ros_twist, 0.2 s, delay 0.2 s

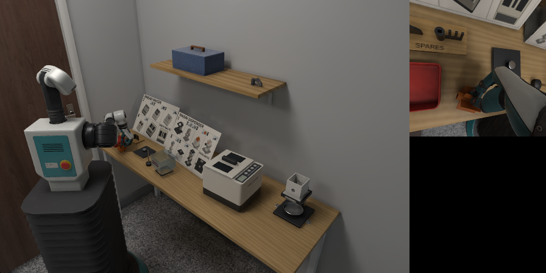R 632 -80 813, -10 49 -87, 15 -85 -50, 0, tips 15 38 125, 23 50 126, 6 55 125, -10 41 66, -21 39 60. Base. Camera -1107 -586 1804, 88 -3 -48, -4 -100 0

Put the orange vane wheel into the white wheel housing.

twist: {linear: {x: -0.025, y: -0.049, z: 0.143}, angular: {x: -0.13, y: -0.11, z: 0.13}}
gripper: {position: 0.000}
thumb: {thumb_x: 0.004, thumb_y: 0.009, thumb_z: -0.008}
index: {index_x: 0.000, index_y: 0.000, index_z: 0.000}
middle: {middle_x: 0.000, middle_y: -0.008, middle_z: -0.003}
ring: {ring_x: 0.000, ring_y: 0.000, ring_z: -0.013}
little: {little_x: 0.000, little_y: 0.005, little_z: -0.006}
cmd_vel: {linear: {x: 0.000, y: 0.000}, angular: {z: 0.00}}
